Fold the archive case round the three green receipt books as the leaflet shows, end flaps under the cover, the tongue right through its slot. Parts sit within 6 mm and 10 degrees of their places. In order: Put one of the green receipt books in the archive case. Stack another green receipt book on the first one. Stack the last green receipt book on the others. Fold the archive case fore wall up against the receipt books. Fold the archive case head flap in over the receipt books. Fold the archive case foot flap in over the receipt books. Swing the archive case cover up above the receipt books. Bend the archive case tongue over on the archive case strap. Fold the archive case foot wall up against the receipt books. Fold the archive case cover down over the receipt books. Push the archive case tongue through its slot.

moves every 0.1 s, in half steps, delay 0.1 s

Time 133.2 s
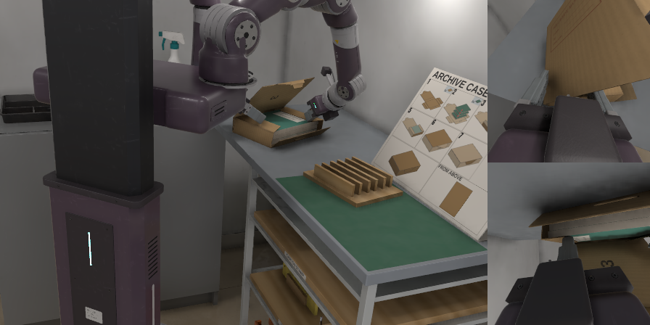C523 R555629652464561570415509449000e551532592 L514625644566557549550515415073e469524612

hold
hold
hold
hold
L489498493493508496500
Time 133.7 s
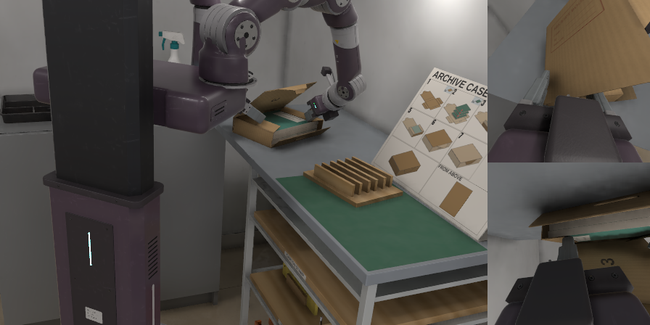C523 R555629652464561570415509449000e551532592 L514625644566557549550516415072e469524612

L483496486488516493500
L477500480493524498500
L476504476506528505500
L476510476515528510500
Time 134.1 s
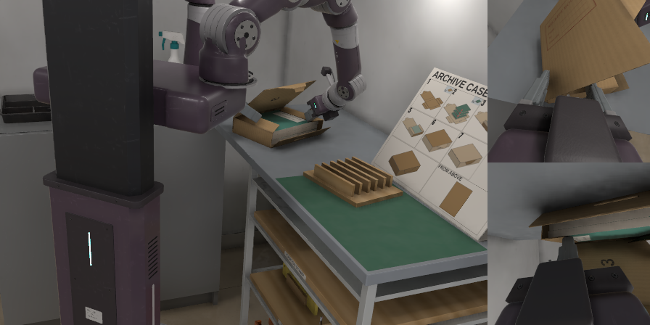C523 R555629652464561570415509449000e551532592 L511625642573557538539511409073e466523616

L481510478520528513500
L485512484523524516500
L490514488523518516500
L496514495523512516500
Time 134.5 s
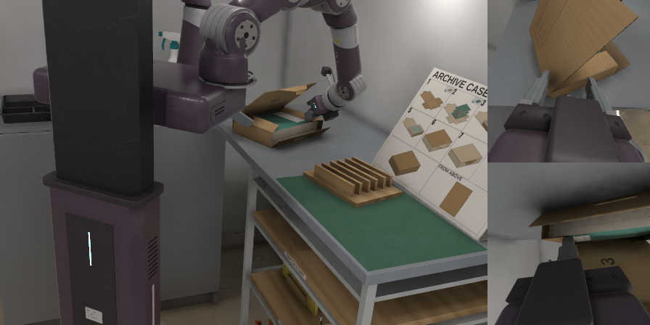C523 R555629652464561570415509449000e551532592 L508626639574558535521530407073e465524618

L498512501522506517500
L503510503519500515500
L506508505517498514500
L504504501509500510500
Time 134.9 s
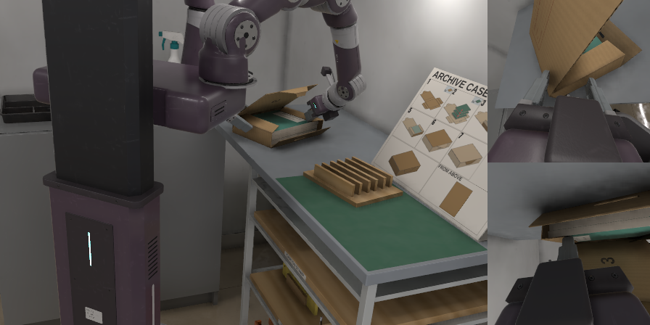C523 R555629652464561570415509449000e551532592 L508628639568560543515546412073e468525614

L502502499
hold
hold
R501494483498496499500 L501504498
R501486460496490499500 L504506499
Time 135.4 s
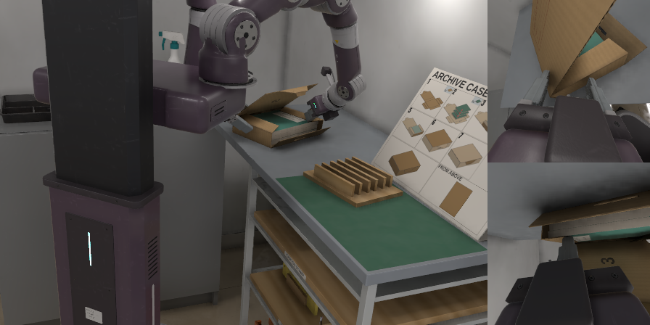C523 R555629652464561570415509449000e551532592 L508629639566561545514549414073e469525612

R488486433493490498500
R474494412488492495500
R465502402484492494500
R464508398479490494500
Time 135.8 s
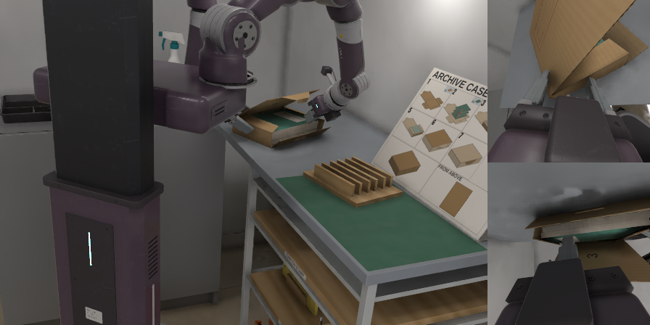C523 R553627640462566565418508444000e552526586 L509629639566560545514549414073e469526612

R463516396474488491500
R464522398474486489500
R467528418477488492500
R472532440482492495500
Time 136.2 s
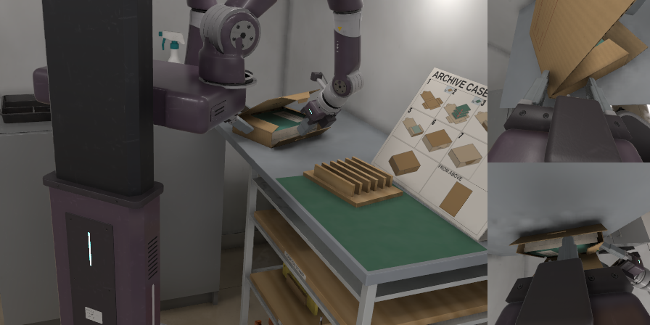C523 R545631618462577551423503437000e551519580 L509629639566560545514549414073e469526612

R476534469491494497500
R476534495
R475520516
R474504526
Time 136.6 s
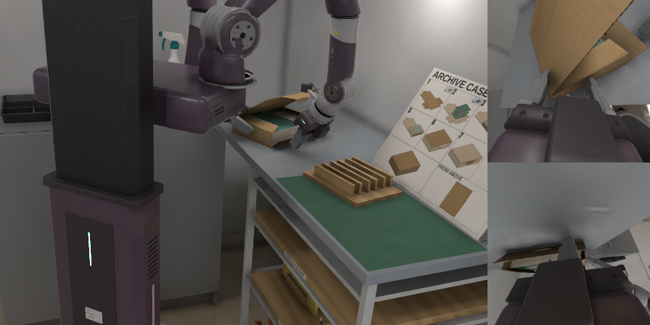C523 R540638611462582543425500433000e551523580 L509629639566560545514549414073e469526612

R475492528
R476488526
R478488523
R481492520
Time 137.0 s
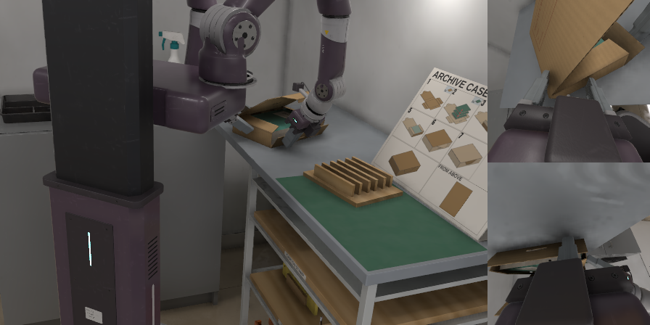C523 R535638617462582543425500433000e547522585 L509629639566560545514549414073e469526612

R487494512500500500500
hold
hold
hold
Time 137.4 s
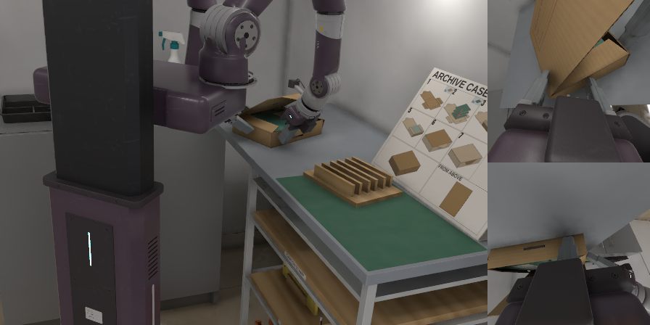C523 R533637619462582542425500434000e545521587 L509629639566560545514549414073e469526612

L502504493
L507506488
L508508483
L509508481
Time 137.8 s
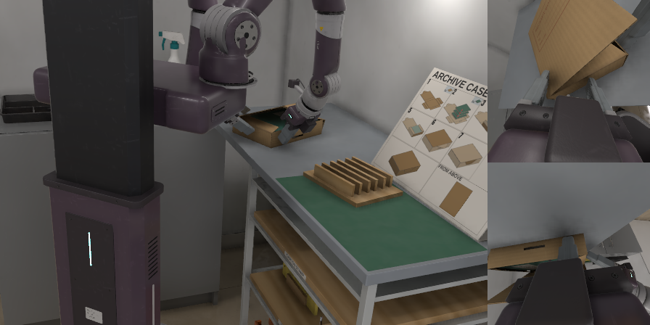C523 R533637619462583542425500434000e545521587 L510630638566560545514549414073e470526611

L508510483
L508508485
L508506485
L508506485
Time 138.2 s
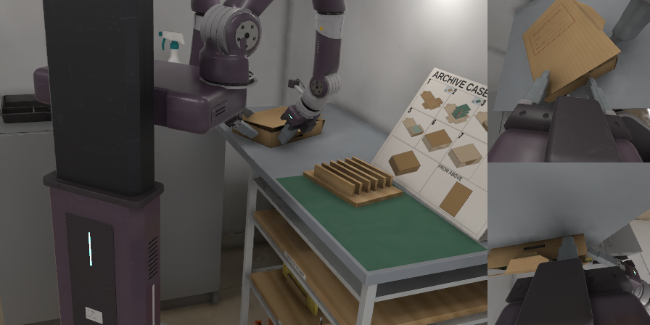C523 R533637619462582542425500433000e545521587 L513631635566560544513549414072e471528608

L508506485
L506506486
L502504493
L499504496
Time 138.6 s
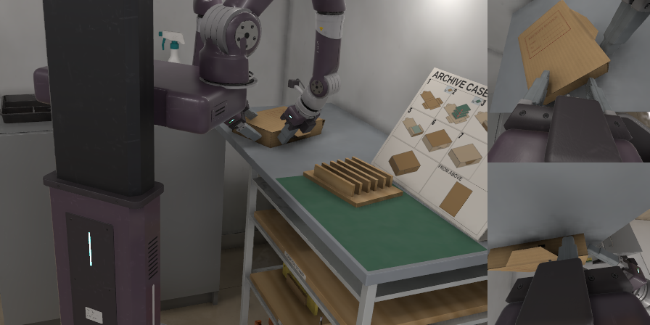C523 R533637619462582542425500433000e545521587 L515632632566560545513549414073e473529605

L498504499498500501500
hold
R499498498
R514488485 L496502499
R535478477
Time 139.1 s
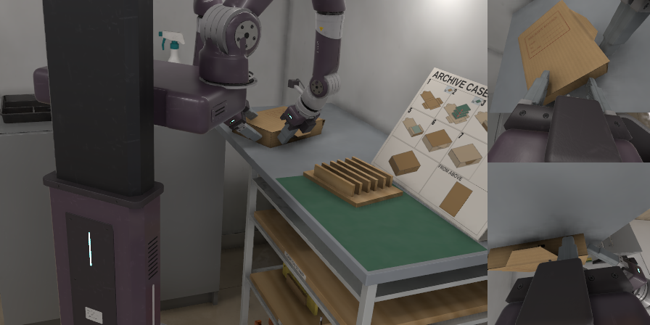C523 R533637619462582542425500433000e545521587 L515632632566560545514549414073e473529605

R558484500500502500500 L496500499
R571496529 L496498499
R568506547
R552510549
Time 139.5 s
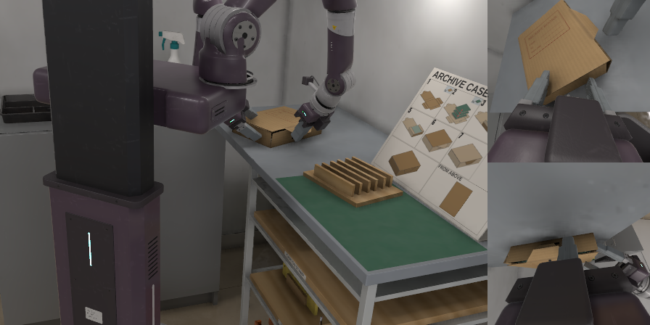C523 R544634620462582543425500434000e549520584 L515632632566560545513549414072e473528605

R526514538
R503518524
R492512515
R490502509
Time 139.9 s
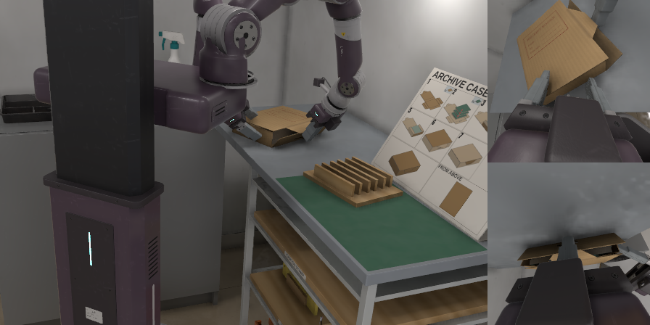C523 R551637628462582542425499434000e551526588 L515632632566560544513549414073e473528605

hold
R494498502
hold
hold
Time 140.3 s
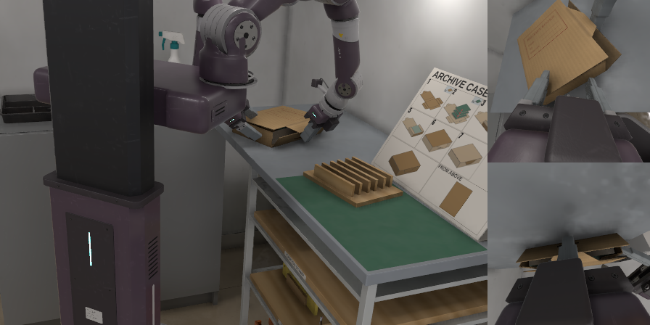C523 R551638629462582543425500434000e551526589 L515631632566560545514549414073e473528605

R487500483500496500500
R473500464500494500500
R459500452
R449498448
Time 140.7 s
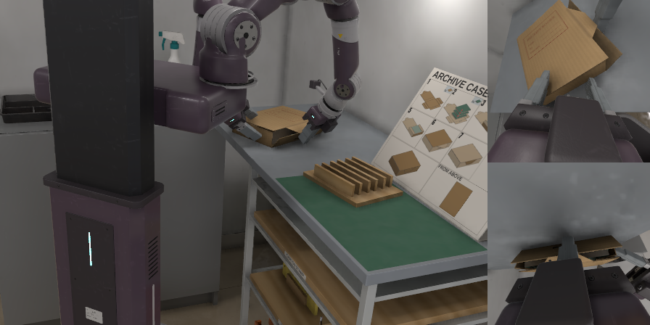C523 R548638626461582542426500432000e551525588 L515632632566560545513549414072e473528605

R448496459
R455492476
R465492496
R472492510
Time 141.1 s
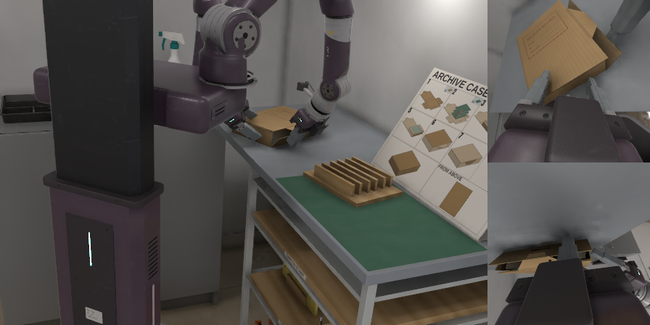C523 R538638617462582542426500432000e548522585 L515632632566560544513549414072e473528605

R475492516
R479492514
R488494510 L498502499
L498504499
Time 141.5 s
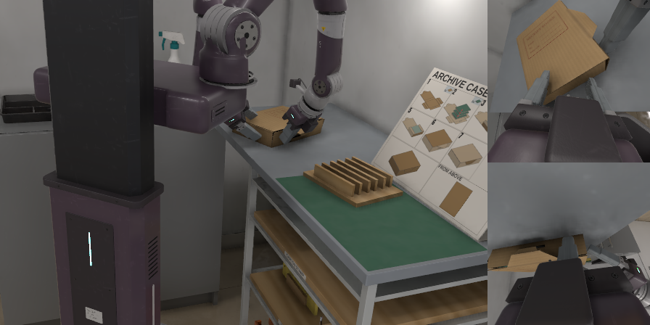C523 R534636620462582541426500432000e545521587 L515632632566561544513549414072e473528605

L498504499
hold
hold
R514484485
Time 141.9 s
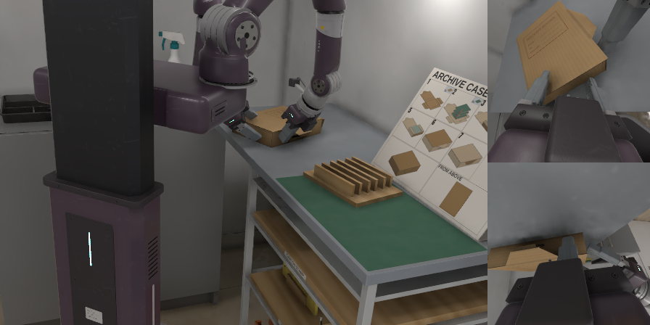C523 R533636620461582541427500432000e545521587 L515632632566560545513549414073e473529605

R535470477
R556474500
R566486533500498500500
R565498552500498500500
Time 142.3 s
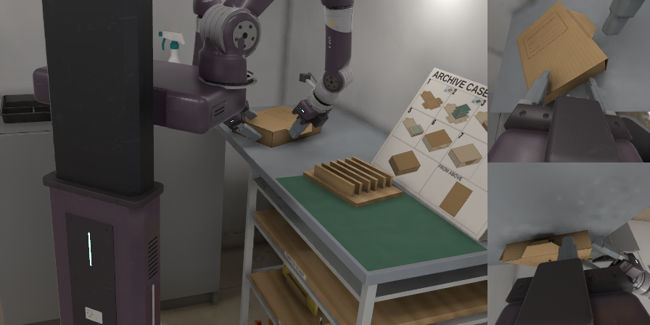C523 R542632619461582542427500432000e547518584 L515632632566560545513549414073e473529605

R555504553
R528512540
R503518524
R492518517
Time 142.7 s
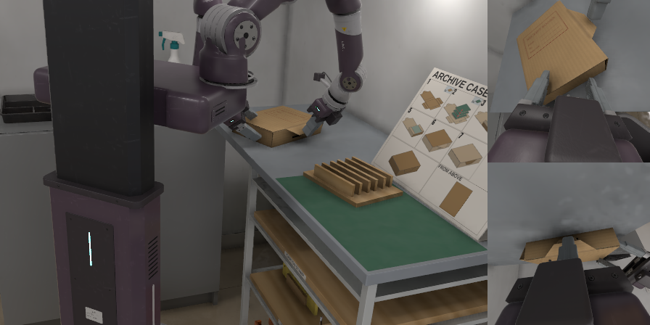C523 R551634629460582541427499431000e551523588 L515632632566560545513549414073e473529605

R491514511
hold
hold
R496496501 L498502499
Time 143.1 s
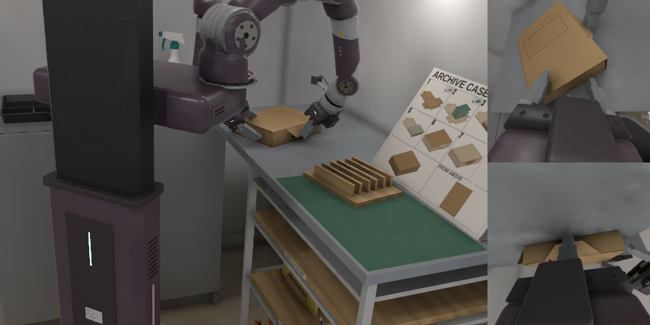C523 R550636631461582542427500432000e550526590 L514632632566560545513549414073e473529605

R496494501 L498500499
R496494501
hold
hold
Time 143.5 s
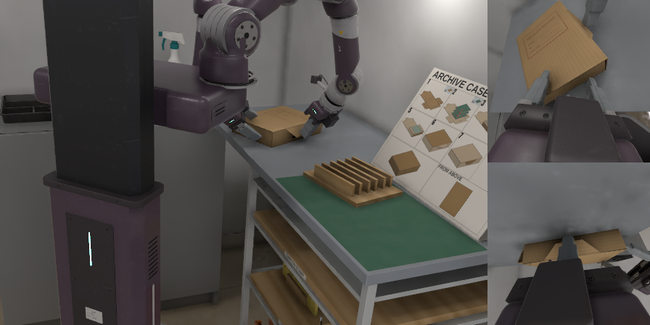C523 R550636631461582542427500432000e550525590 L514632632566560545513549414073e473529605

hold
L498500499
R497498503 L498498499
hold
R495496504
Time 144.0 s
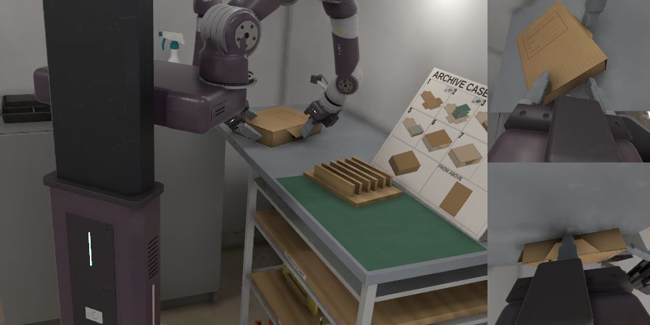C523 R550636631461582542427500432000e550525590 L514632632566561544513549414072e473528605

hold
hold
hold
L498498501
R496496501
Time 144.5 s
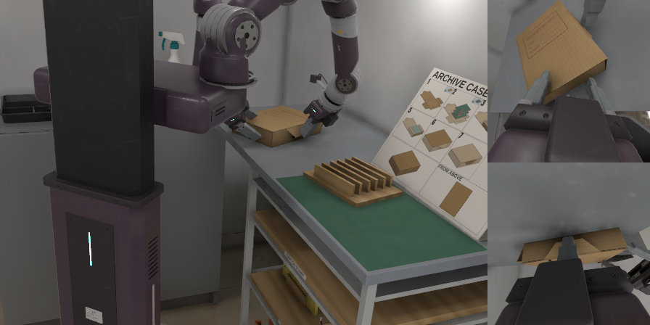C523 R550635632461582542427500432000e549525590 L514632632566561544513549414072e473528605

L498498501
R494496502
R495498504
hold
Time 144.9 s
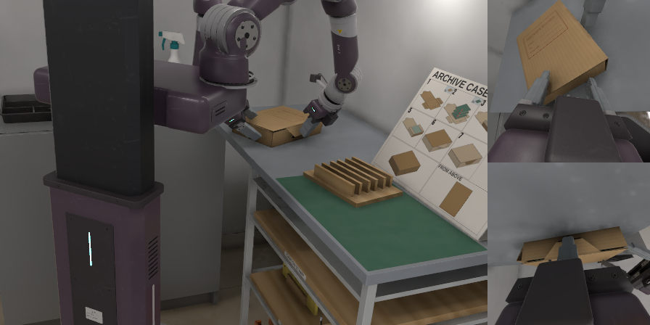C523 R550635632461582542427500432000e549524591 L515632632566561544513549414072e473528605

R495498504
R495498504
R495500506 L498500499
R495502506 L498502499
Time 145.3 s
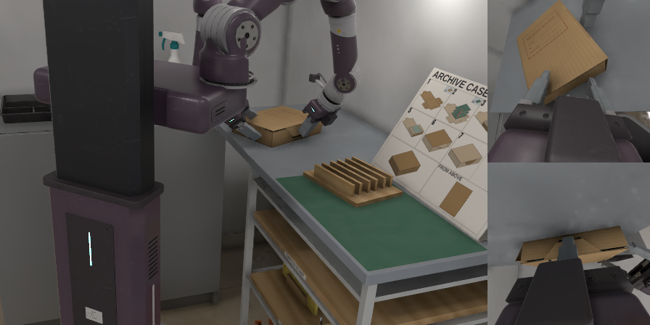C523 R549635633461582541427500432000e549525591 L515632632566561544513549414072e473528605

R493504504 L498504499
R492506502 L498506499
R490508503
R491510505
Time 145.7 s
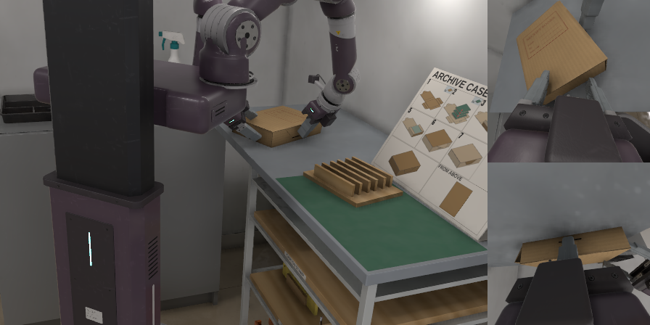C523 R549636633461582542427500432000e549525592 L515632632566560545513549414073e473529605

R491506505
R490502503
hold
R494500502
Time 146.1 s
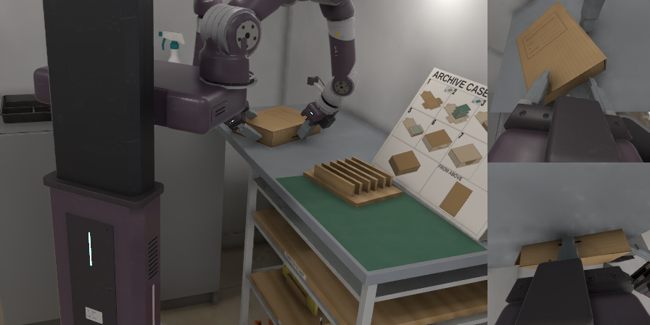C523 R548638634461582541427500432000e549527592 L515632632566560545513550414073e473529605

R499498496
R503496491
R512492484
R517492480
R513494486
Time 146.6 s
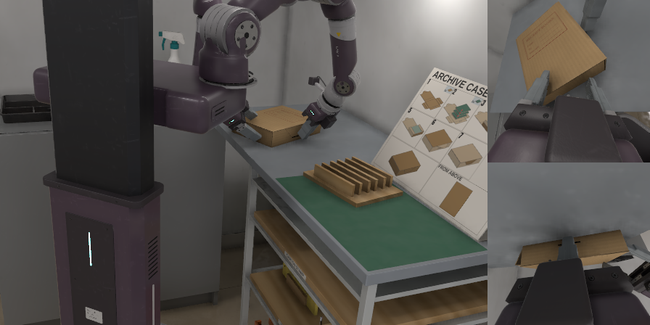C523 R550637632461582542427500431000e550526591 L515632632566560545513549414073e473529605

hold
hold
hold
R525478522492500486500
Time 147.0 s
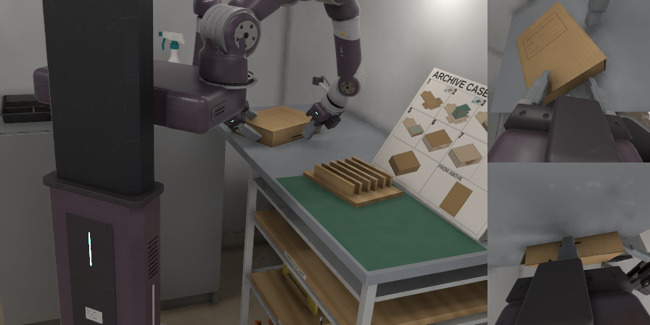C523 R551637630461582542427500432000e551526589 L515632632566560545513550414073e473529605

R552458543482500474500
R561452559479500471500
R562458567481502472500
R556470575482502474500
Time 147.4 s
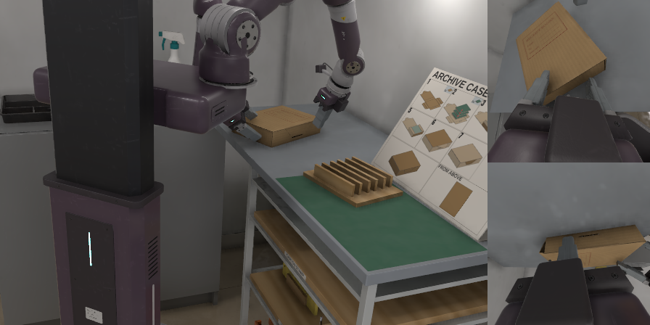C523 R562629640475592531427504431000e547520594 L515632632566560545513550414073e473529605

R551484581485502477500
R536498581488500481500
R518512576490500486500
R494528564492500494500
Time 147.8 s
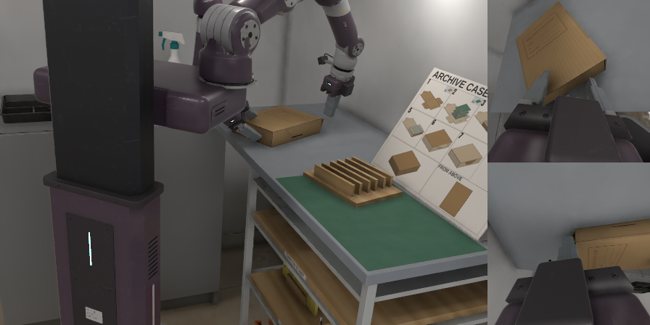C523 R572627657489597521428507431000e543525603 L515632632566560545513550414073e473529604

R475540551494500502500
R466532525493500506500
R463518503492500509500
R470506490494500508500
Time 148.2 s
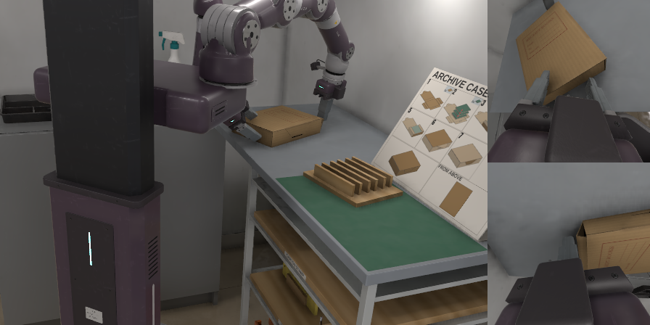C523 R567634665487598515428501431000e540538610 L515632632566560545513550414073e473529604

R477502486496500507500
R481502485495500506500
R484500488497500503500
R489500493499500502500
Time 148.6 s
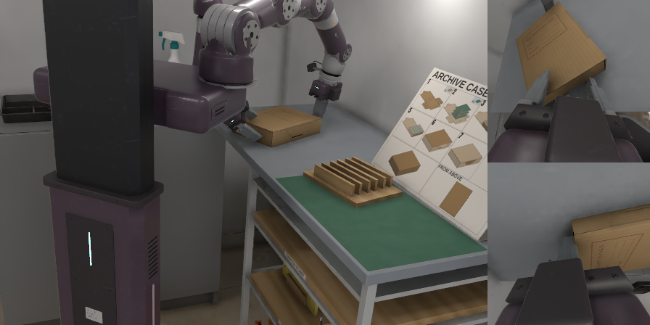C523 R563634663483598511428496431000e539538611 L515632632566560545513550414073e473529604

hold
hold
R493500496499500502500
R492500494
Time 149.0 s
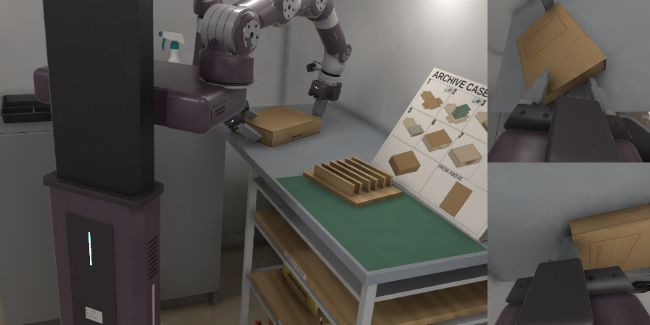C523 R563634662483598511428495431000e539537611 L515632632566560545513550414073e473529604

R492500494497500503500
R489498493
hold
hold
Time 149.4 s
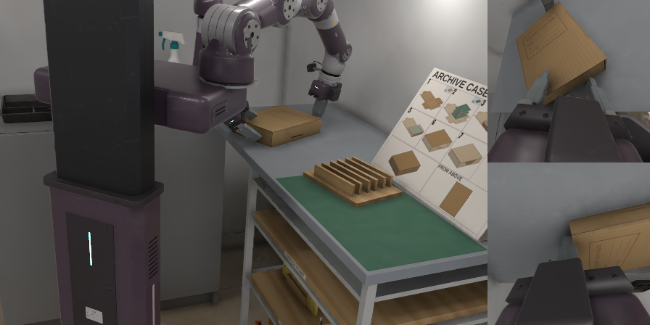C523 R562634662482598510428494431000e539537611 L514632632566560545513550414073e473529604

hold
R504494505501500498500 L498492499
R515486514507500494500 L493478498498500501504
R519456513511500488500 L477452494
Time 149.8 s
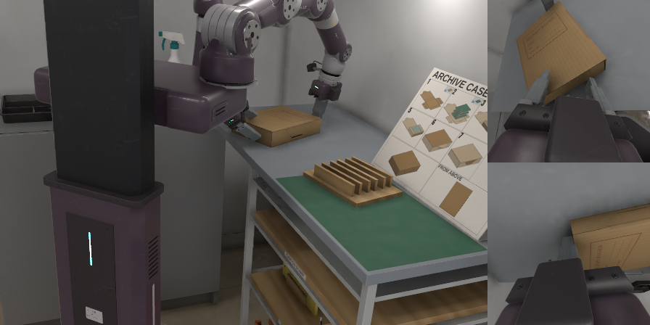C523 R563634663483598511428496431000e539537611 L514631632566561545513549414072e473528604

R513428500513500486540 L462434490498500499508
R510412476509500489540 L458422498
R512412455505500494540 L460418512500500500509
R514416442502500499540 L460412528
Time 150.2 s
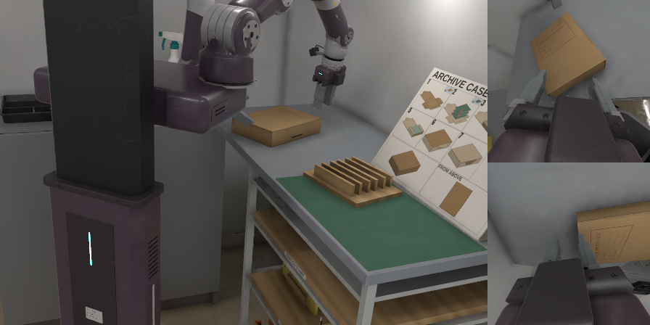C523 R567619661491598519428507431046e538524607 L507617631566561544513548413094e467516604

R512424440500500500540 L462414534
R505452461498500501518 L474442524
R499480484
L499496502
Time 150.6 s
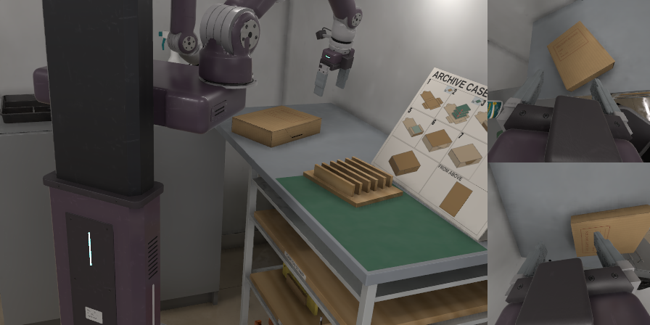C523 R569607651491598520427508432094e537509598 L500603637566561544513548413094e455500607

hold
hold
hold
hold
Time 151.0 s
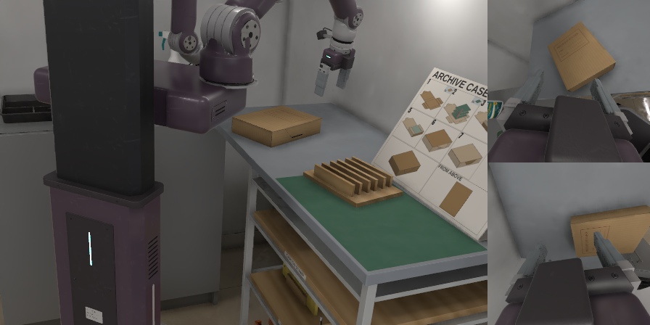C523 R569607651491598519428507431094e537509598 L501603637566561544513548413094e455500607

hold
hold
L496498499
hold
R498498499
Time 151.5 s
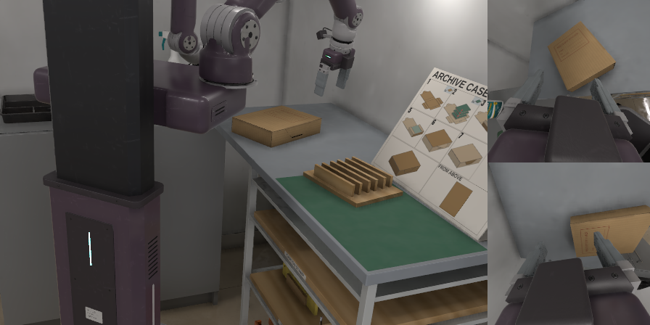C523 R569607651491598519428507431094e537509598 L501603637566561544513548414094e455500607

hold
hold
hold
hold
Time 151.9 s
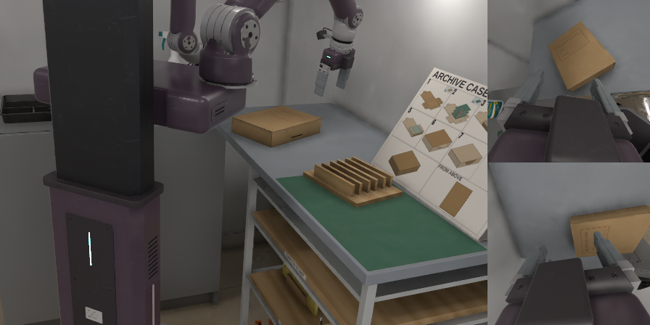C523 R569607651491598519428507431094e537509598 L501603637566561544513548414094e454500607

hold
hold
hold
hold
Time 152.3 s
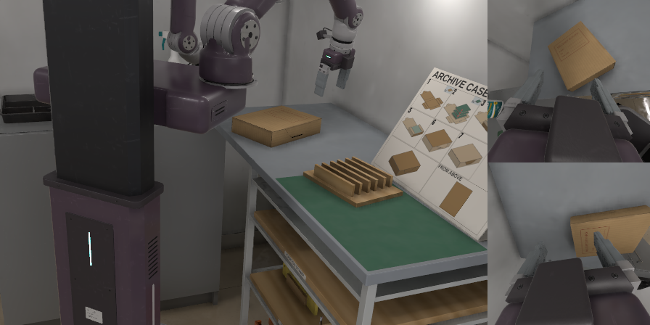C523 R569607651491598519428507431094e537509598 L501603637566561544513548414094e454500607

done
